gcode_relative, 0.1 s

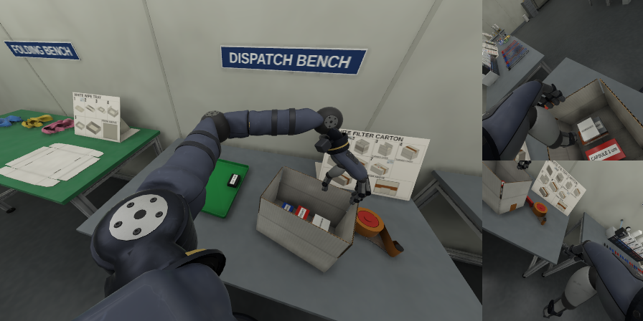R 361 -398 1127, 0 0 -100, 87 50 0, 96, tips 15 -12 123, 21 105 124, 4 106 125, -12 106 121, -28 104 102. L 526 136 1031, -10 -3 -99, -30 95 0, 62, tips 15 -8 124, 21 -84 125, 4 -85 125, -12 -85 122, -27 -87 109. Base. Head 53 39. Camera 102 68 1414, 47 62 -63, 79 -61 0

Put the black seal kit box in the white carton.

T2 G91 G1 X0.0 Y0.0 Z0.0 A0.0 B0.0 C0.0 S61.4
M100 (base) 4.9 0.0 -0.2
